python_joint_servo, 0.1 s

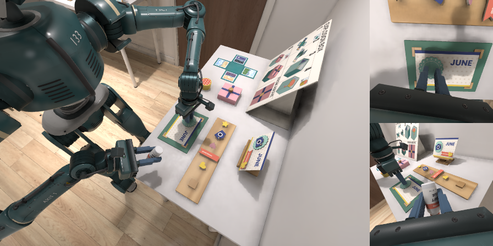R joints 18 44 -48 135 24 -45 20, 389 -29 104, 58 70 -42, 77 -64 0, 29. L joints 82 51 -100 117 78 -78 56, 389 196 32, 0 0 -100, -19 -98 0, 16. Torso joints 363. Base. Camera 589 -162 634, -28 46 -84, 86 50 -2
right.servo_j([0.307, 0.760, -0.835, 2.364, 0.427, -0.777, 0.358])
right.gripper.move(0.029)
left.servo_j([1.430, 0.894, -1.738, 2.036, 1.364, -1.365, 0.974])
left.gripper.move(0.016)
torso.move(0.363)
base.move(0.000, 0.000, 0.000)

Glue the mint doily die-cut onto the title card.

right.gripper.move(0.027)
left.servo_j([1.451, 0.894, -1.718, 2.040, 1.392, -1.391, 0.985])
left.gripper.move(0.032)
